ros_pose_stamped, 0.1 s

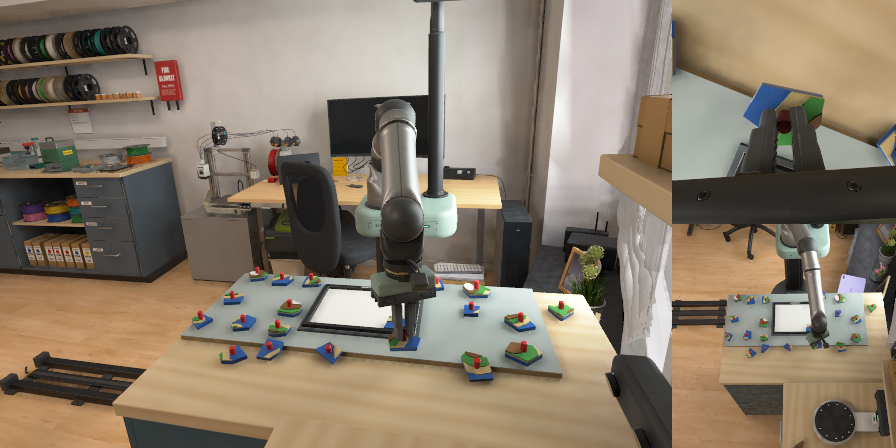R 721 105 85, 0 0 -100, 47 -89 0, 11. Base. Camera 1441 170 544, -92 -24 -31, -23 97 -6
pose: {position: {x: 0.7214, y: 0.1048, z: 0.0855}, orientation: {x: 0.971, y: 0.240, z: 0.001, w: 0.000}}
gripper: {position: 0.0106}
base: {forward: 0.0000, left: 0.0000, turn_left: 0.000}

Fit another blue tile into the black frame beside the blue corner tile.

pose: {position: {x: 0.6873, y: 0.0854, z: 0.0865}, orientation: {x: 0.998, y: 0.055, z: 0.001, w: 0.000}}
gripper: {position: 0.0005}
base: {forward: 0.0000, left: -0.0001, turn_left: 0.000}
